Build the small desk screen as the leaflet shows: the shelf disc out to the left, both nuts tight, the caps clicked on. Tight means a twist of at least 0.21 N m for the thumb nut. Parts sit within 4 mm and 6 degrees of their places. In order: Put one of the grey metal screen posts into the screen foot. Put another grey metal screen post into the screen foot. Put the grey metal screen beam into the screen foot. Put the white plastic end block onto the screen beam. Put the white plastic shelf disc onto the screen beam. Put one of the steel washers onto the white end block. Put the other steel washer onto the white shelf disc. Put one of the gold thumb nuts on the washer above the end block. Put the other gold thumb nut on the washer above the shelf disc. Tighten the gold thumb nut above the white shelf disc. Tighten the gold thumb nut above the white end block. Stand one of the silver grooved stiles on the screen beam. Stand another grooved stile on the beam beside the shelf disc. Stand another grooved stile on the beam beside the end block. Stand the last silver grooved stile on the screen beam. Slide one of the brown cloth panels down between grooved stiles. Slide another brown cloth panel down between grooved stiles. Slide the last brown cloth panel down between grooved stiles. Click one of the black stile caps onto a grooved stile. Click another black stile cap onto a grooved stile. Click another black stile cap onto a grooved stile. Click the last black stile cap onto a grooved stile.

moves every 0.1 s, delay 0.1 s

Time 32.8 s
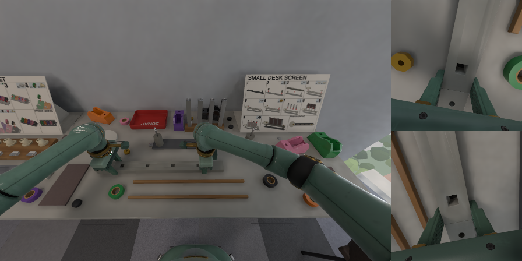C547 R510633321500600500499500600042e576584291 L414633320500600500500500400042e378578257 E500547

R522466507 L521466507
R530468510 L529467510
R534472512e526482501 L533471512
R536474512e526484498 L536474512
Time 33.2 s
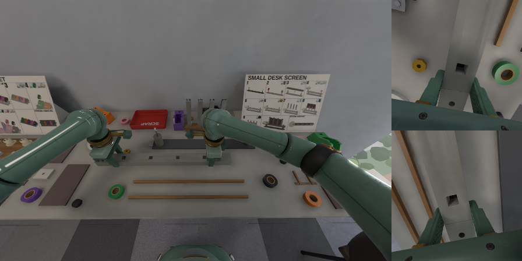C547 R517620323500600500499500600042e583575294 L422619323500600500500500400042e379574265 E500547

R537476512e526484496 L537476512
R538478513e526484495 L538477512
R538480513e525485494 L538479512
R539480513e524486493 L539480513
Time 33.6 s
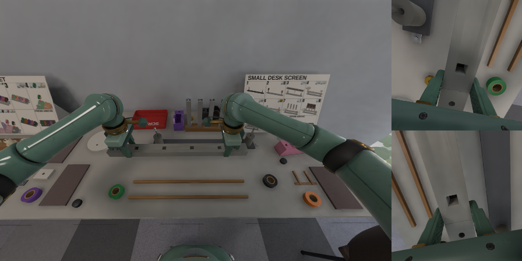C547 R532611328499600500499500600042e594569293 L437610328499600500501500400042e387571278 E500547

R539481513 L539480513
R538483512 L538481512
R537484512 L537483512
R531488510 L531487510
